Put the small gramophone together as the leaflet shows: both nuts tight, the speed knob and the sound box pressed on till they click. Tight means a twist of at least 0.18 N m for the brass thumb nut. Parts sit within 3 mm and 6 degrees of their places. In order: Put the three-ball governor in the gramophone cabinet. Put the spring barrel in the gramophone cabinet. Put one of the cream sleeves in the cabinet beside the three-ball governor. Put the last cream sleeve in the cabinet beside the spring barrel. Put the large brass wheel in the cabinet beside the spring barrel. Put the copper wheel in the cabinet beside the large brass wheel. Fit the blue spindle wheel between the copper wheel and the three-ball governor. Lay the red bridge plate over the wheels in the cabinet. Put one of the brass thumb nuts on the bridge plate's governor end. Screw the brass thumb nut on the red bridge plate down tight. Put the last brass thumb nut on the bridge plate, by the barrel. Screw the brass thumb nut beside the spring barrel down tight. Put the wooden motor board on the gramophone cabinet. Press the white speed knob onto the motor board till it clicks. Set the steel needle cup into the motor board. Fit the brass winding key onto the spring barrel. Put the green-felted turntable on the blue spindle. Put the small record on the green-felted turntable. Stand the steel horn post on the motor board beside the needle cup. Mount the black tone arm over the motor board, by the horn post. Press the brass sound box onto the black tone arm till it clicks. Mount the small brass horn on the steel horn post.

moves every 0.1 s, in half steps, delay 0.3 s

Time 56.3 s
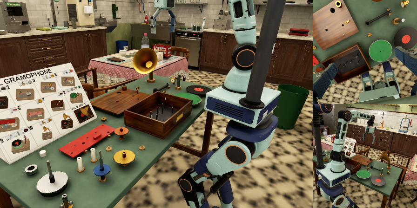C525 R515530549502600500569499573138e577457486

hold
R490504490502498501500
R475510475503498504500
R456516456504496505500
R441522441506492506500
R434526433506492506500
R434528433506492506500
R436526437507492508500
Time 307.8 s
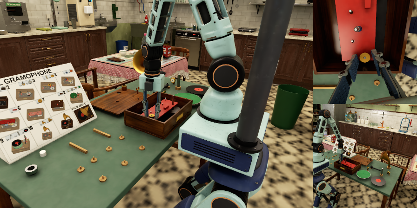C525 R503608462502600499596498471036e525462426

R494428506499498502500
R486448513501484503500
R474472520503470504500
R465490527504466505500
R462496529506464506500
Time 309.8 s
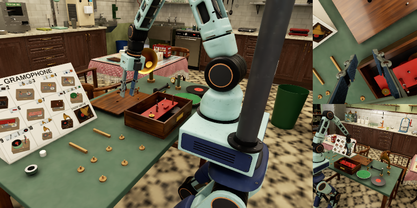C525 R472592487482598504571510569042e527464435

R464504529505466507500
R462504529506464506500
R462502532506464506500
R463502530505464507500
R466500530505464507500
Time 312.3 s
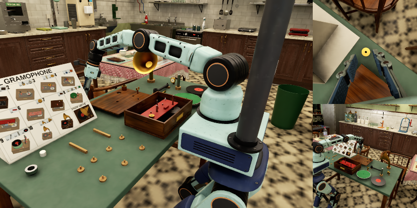C525 R408614519468594488466500594042e496531472

hold
R500500500
R500504500
R498508499
R496512498
R496512500
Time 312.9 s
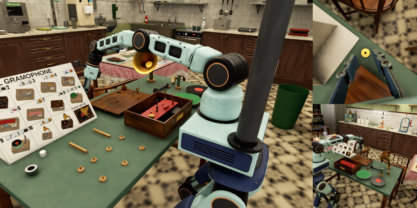C525 R408614519468594489466499594042e496532472

R497510501
R498510499
R496510500
R496510500
R498512499
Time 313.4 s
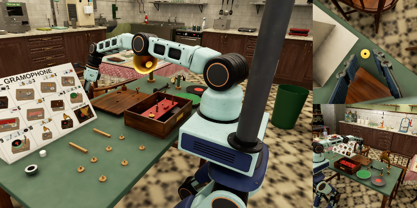C525 R407617519468594489466500594042e496535472

R496510498
R496510500
R496512500
R496512498
R496510498
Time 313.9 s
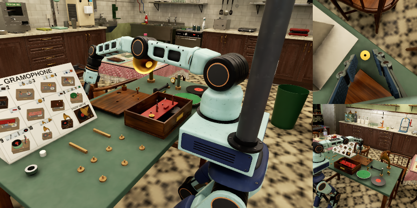C525 R406620519468594489466499594042e495539472

R497510501
R498510499
R498506499
hold
hold
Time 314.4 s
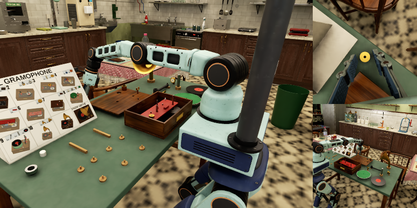C525 R405623519468594489466500594042e494544471

R497502501500500500496
R497502501500500500490
R498502499
hold
hold
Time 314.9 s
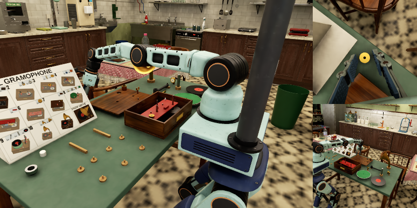C525 R405624519468594489466499594038e494546471

hold
R500500500500500500487
hold
hold
hold
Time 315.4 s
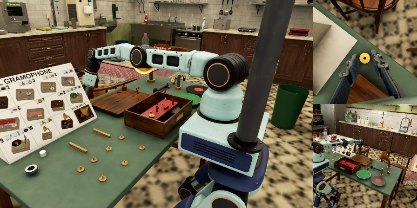C525 R405624519468594489466499594031e494548471

hold
R500500500500500500494
hold
hold
hold
hold
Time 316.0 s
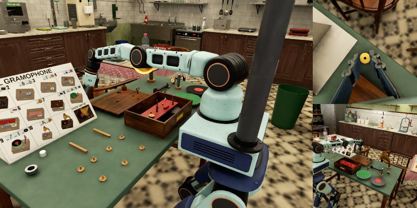C525 R405624519468594489466499594024e494548471

R500496500
R502490501
R508474502
R514458503
R526442507
R534434509
R547438505500500500500
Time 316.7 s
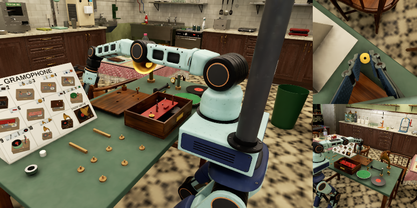C525 R406620519468594489466499594023e494542471

R561450501
R570460497
R576470493e544420494
R579472492
R579468492
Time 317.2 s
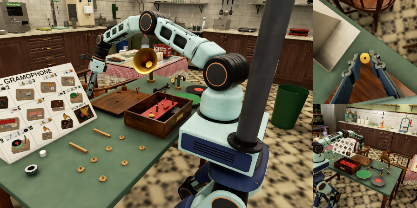C525 R418605520467594490466498594023e503515473

R579468492
R578472490
R579478492499498497500
R582484494499496497500
R584492495498492499500
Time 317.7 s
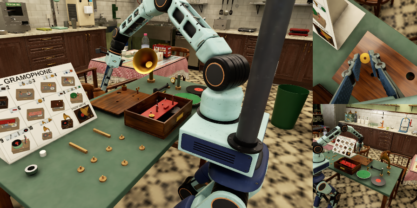C525 R440596518467594490466498594023e517493471

R584498495498490499500
R583502497498492499500
R585502498498492499500
R585500498498490499500
R583500497498490499500
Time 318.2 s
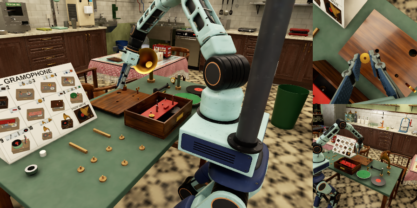C525 R463594516468594488461498592023e531482469

R582500496498492499500
R583500497501492498500
R584500495501490498500
R582500494498490499500
R584502495498492499500
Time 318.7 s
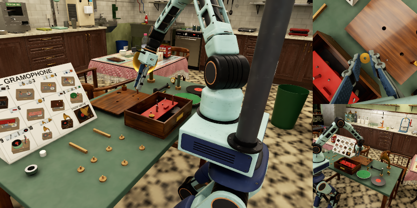C525 R486594515469594485454499589023e544477468

R583502497498492499500
R582498494498492499500
R577500496501492498500
R561520496501492498500
R540538497
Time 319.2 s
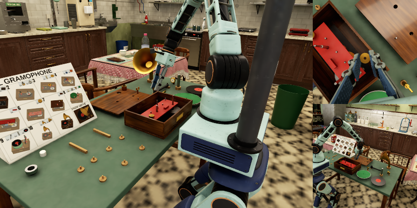C525 R510594514470594482447499585023e555473466

R519542499498498499500
R504530500
R499516502
hold
hold
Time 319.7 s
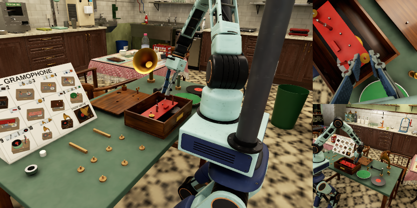C525 R522601513471594480443500582023e561475468

hold
R500500500
R503502499
hold
R503502499
R502504501
R502504501
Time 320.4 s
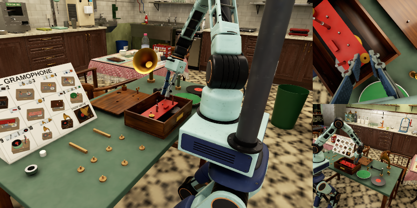C525 R522602513472594481443499582023e561476469

R502504501
R500502500
R498502499
R498502499
R500502500
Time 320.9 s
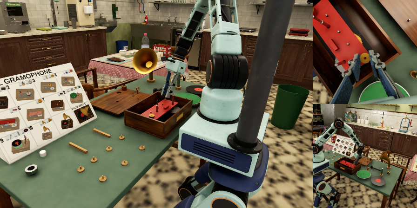C525 R522603513472594481443499582023e561476470

R502502501
R502502501
R500502500
R500504500
hold
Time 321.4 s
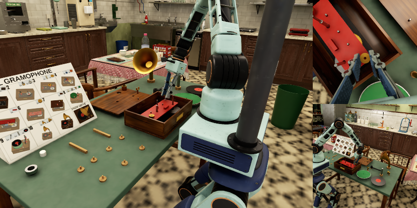C525 R522604513472594481443499582023e561476470

R500500500
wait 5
R499500502
R497500501
hold
hold
hold
hold
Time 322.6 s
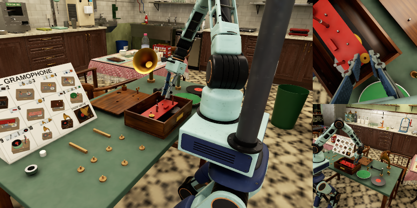C525 R522604513472594481443499582023e561477470

R500502500
hold
R501504498
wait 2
R500502500
R500504500
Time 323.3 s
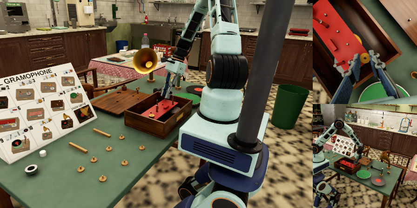C525 R522605513472594481443499582023e561477471

hold
R501502498
R501504498
hold
R502504501
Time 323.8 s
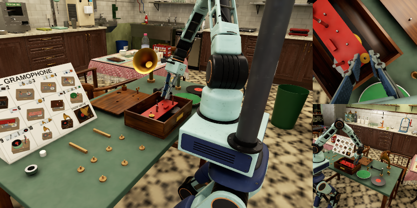C525 R522605513472594481443499582023e561477471

R502504501
hold
R500502500
hold
R500504500
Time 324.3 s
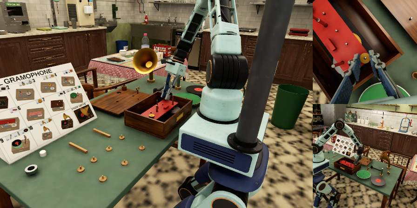C525 R522606513471594481443499582023e562478472

hold
R500500500
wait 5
R503500499500500500514
R503500499500500500513
hold
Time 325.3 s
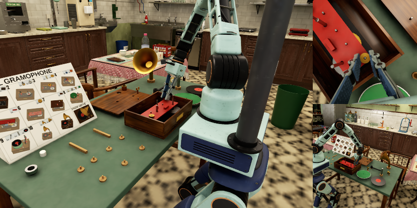C525 R522607513472594481443499582023e561478472

hold
hold
R497500501502504496500
R497500501504508493500
R498500499506512489500
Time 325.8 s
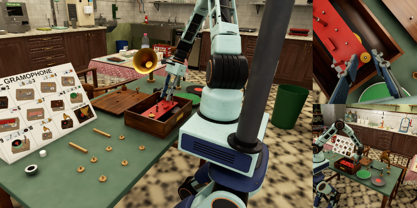C525 R522607513472594481443499582038e562478472

R501500498506516485500
R500500500506516485500
R498500499508516486500
R500500500508516486500
R500498500507518483500
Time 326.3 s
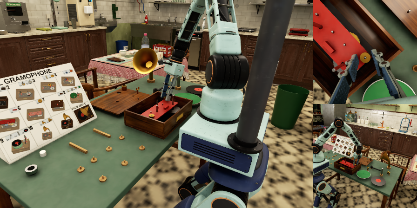C525 R522607513479597488452501588037e557475469

R500500500507518483500
R498498499508516486500
R501500498508516486500
R501500498506516485500
R497500501504512488500
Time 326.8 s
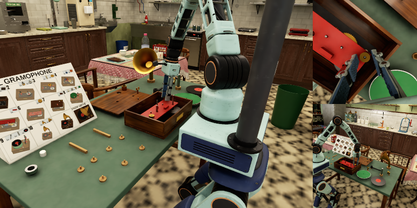C525 R521607513492600497467500594037e548472463

R499500502504506493500
R502500501502502496500
hold
hold
R496500498500500500503
